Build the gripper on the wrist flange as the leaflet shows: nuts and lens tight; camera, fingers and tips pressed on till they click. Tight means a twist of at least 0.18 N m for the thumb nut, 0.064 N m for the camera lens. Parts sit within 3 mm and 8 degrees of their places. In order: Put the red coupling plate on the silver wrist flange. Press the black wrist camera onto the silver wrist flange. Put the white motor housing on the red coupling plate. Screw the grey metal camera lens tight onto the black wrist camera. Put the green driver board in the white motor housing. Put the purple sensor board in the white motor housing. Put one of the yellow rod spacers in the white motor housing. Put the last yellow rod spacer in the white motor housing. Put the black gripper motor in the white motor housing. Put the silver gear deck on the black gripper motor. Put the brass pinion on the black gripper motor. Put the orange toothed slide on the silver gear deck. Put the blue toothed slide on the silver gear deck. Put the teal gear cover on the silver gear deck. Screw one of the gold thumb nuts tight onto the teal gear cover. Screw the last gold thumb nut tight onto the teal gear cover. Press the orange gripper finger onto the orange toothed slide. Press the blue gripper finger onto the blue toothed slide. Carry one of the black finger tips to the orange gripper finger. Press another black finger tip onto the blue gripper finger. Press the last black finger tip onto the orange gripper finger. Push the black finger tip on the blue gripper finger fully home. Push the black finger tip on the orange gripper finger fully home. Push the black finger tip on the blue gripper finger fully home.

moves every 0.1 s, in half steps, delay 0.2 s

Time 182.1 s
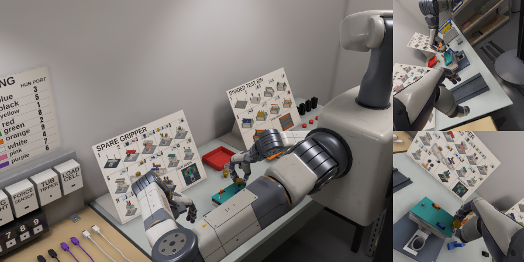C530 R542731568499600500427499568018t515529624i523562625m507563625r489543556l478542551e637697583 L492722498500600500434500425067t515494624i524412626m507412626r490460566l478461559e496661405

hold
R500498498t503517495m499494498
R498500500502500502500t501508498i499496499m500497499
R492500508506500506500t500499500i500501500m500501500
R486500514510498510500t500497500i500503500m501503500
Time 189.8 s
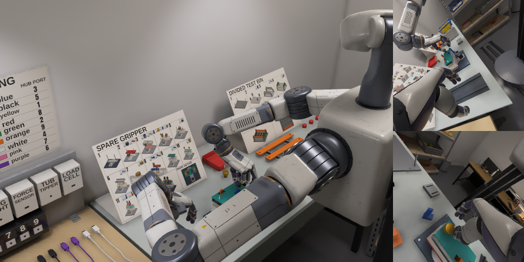C530 R545731564507600496592492462033t509525623i523573625m507573625r490540566l478540559e592662585 L492722497500600500434500425067t515494624i524412626m507412626r490460566l478461559e496661405

R490500506504498512500t505500500
Rt504503500
hold
hold
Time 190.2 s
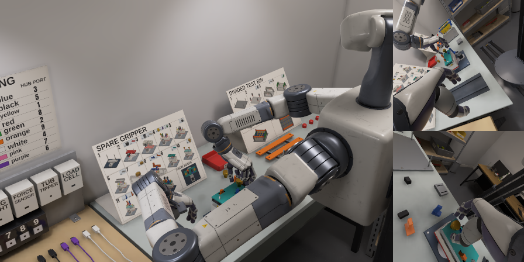C530 R543732568501600500595499470042t512516625i523573625m507573625r490540566l478540559e592661586 L492722497500600500434500425067t515494624i524412626m507412626r490460566l478461559e496661405

hold
Rt500505500i500495500m500496500
hold
Rt500505500i500495500m500496500
Rt500505500i500495500m500496500
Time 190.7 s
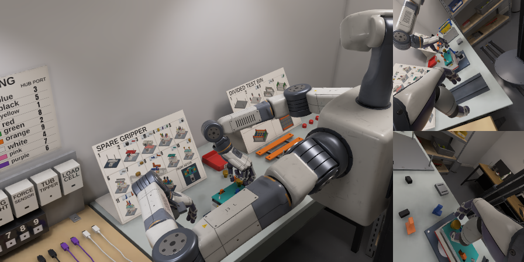C530 R543731568500600500596500471037t515520624i523572625m507572625r490540566l478540559e592660586 L492722497500600500434500425067t515494624i524412626m507412626r490460566l478461559e496661405

Rt500504500i500495500m500496500
Rt500504500i500495500m500496500
Rt500499500i500495500m500496500
Rt500499500i500495500m500496500
